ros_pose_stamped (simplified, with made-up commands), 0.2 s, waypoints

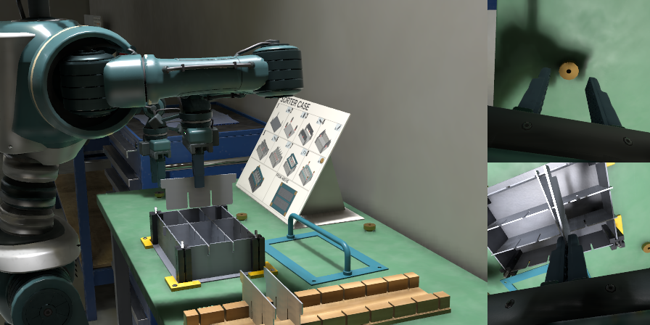R 330 -11 155, 0 0 -100, 25 97 0, 1. L 408 430 49, 0 0 -100, -7 -100 0, 46. Base. Camera -262 -1315 529, 46 86 -23, 88 -48 -3
right_pose: {position: {x: 0.3305, y: -0.0113, z: 0.1547}, orientation: {x: 0.127, y: 0.992, z: -0.001, w: 0.002}}
right_gripper: {position: 0.0015}
left_pose: {position: {x: 0.4081, y: 0.4299, z: 0.0489}, orientation: {x: -0.999, y: 0.037, z: -0.001, w: 0.001}}
left_gripper: {position: 0.0456}
base: {forward: 0.0000, left: 0.0000, turn_left: 0.000}

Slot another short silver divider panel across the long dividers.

right_pose: {position: {x: 0.3279, y: 0.0142, z: 0.1537}, orientation: {x: 0.084, y: 0.996, z: 0.001, w: 0.006}}
right_gripper: {position: 0.0005}
left_pose: {position: {x: 0.4080, y: 0.4298, z: 0.0492}, orientation: {x: -0.999, y: 0.037, z: -0.001, w: 0.001}}
base: {forward: 0.0001, left: 0.0000, turn_left: 0.000}
